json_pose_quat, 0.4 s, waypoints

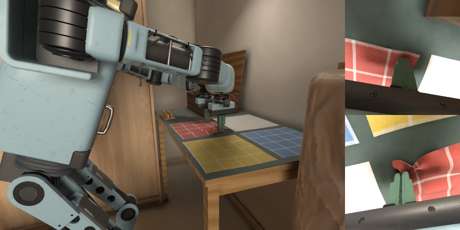R 552 82 793, 0 0 -100, -100 0 0, 2. L 554 254 793, 1 0 -100, 100 0 1, 0. Base. Camera 151 -660 1073, 22 95 -24, 97 -24 -6
{"right": {"position": [0.552, 0.082, 0.793], "rotation": [0.001, -0.706, 0.708, 0.000], "gripper": 0.002}, "left": {"position": [0.554, 0.254, 0.793], "rotation": [0.003, 0.708, 0.706, 0.004], "gripper": 0.000}, "base": [0.000, 0.000, 0.000]}

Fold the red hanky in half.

{"right": {"position": [0.548, 0.082, 0.792], "rotation": [-0.001, -0.706, 0.708, 0.001], "gripper": 0.004}, "left": {"position": [0.549, 0.254, 0.790], "rotation": [0.000, 0.708, 0.706, 0.002], "gripper": 0.003}}
